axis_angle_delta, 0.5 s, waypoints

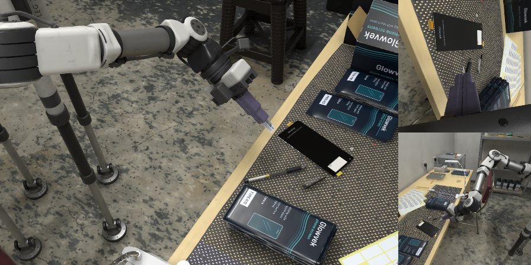R 429 647 838, 53 54 -65, 46 46 76, 0. Camera 1020 449 1492, -66 7 -75, 19 98 -8

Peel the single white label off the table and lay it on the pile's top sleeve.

position: 11.6 -3.3 3.0; rotation: -0.71 0.71 -0.01 15.7; gripper: 0.0
